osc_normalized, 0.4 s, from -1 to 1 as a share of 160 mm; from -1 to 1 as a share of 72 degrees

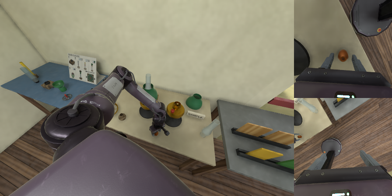R 353 -330 518, 0 0 -100, 0 -100 0, 110. L 391 223 35, 0 0 -100, -98 21 0, 58. Base. Head 44 48. Camera 109 54 797, 48 47 -74, 69 -72 0

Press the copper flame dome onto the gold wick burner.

[0.000, 0.000, 0.000, 0.000, 0.000, 0.000, -1.00, -0.001, 0.001, 0.002, 0.000, 0.000, 0.000, 0.60, 0.000, 0.000, 0.000, 0.000, 0.000]
